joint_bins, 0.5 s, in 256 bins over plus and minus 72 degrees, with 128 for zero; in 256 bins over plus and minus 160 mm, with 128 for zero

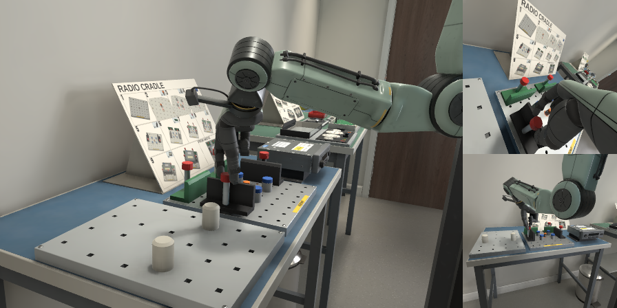R joints 26 1 103 -39 -98 75, 397 -301 924, -2 -2 -100, -34 -94 3, 12, tips 8 35 148, 33 76 150, 8 54 84, -13 50 75. Torso joints 789. Base. Camera 737 384 1157, -44 -87 -24, -90 44 5

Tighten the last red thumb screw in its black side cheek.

128 128 128 128 128 128 0 140 139 128 122 115 125 128 128 128 128 128 128 128 128 128 128
